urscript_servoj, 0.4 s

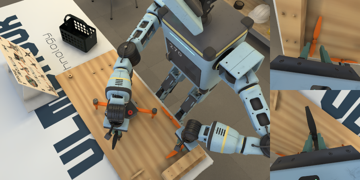R joints 96 -16 -78 35 70 -87 6, 568 86 888, -1 1 -100, 70 -71 -1, 18. L joints 83 73 -93 130 -116 74 59, 317 316 822, -1 0 -100, -5 -100 0, 34. Torso joints 455. Base. Camera 815 453 1946, -37 -41 -83, -81 59 7
servoj([1.6776, -0.2787, -1.3636, 0.6104, 1.2162, -1.5256, 0.0970]) # right
rq_move(213) # right
servoj([1.4440, 1.2667, -1.6277, 2.2771, -2.0224, 1.2853, 1.0252]) # left
rq_move(175) # left
set_torso([0.455])
set_base([0.000, 0.000, 0.0000])

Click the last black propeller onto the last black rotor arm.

servoj([1.6670, -0.2500, -1.3632, 0.6840, 1.2161, -1.5454, 0.1373]) # right
rq_move(254) # right
set_base([0.000, 0.000, 0.0001])
